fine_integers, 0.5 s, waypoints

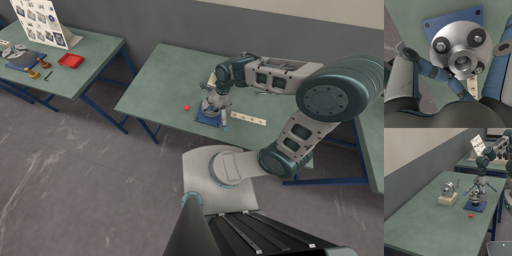R 361 -2 98, 0 0 -100, 17 -99 0, 5, tips 0 -11 124, 124 0 138, 0 13 127, -124 0 138. Base. Camera -1 158 684, 42 -4 -91, -9 -100 0
36064,-220,9763,31298,2695,50,524,0,-1100,12373,12440,0,13778,0,1323,12691,-12414,0,13803,0,0,0

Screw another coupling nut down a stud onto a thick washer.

36067,-303,10522,30511,7541,4,1022,0,-1626,13177,12426,0,13758,0,1343,12762,-12439,0,13847,28,2,2
